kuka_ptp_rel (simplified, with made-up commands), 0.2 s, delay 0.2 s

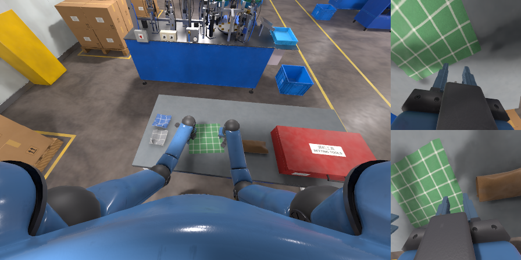R joints -3 7 95 -1 -88 14, 534 -194 892, 24 -1 -97, -19 -98 -4, 34. L joints -22 20 74 -1 -93 -107, 526 40 864, 2 2 -100, -78 62 0, 36. Torso joints 771. Base. Head 0 58. Camera 99 0 1682, 53 0 -85, 0 -100 0

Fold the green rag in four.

R: PTP_REL {A1 0.07, A2 2.09, A3 -2.95, A4 -0.01, A5 -1.01, A6 7.78}
R: GRIP(38.0)
L: PTP_REL {A1 0.39, A2 1.18, A3 -1.73, A4 0.61, A5 0.25, A6 3.13}
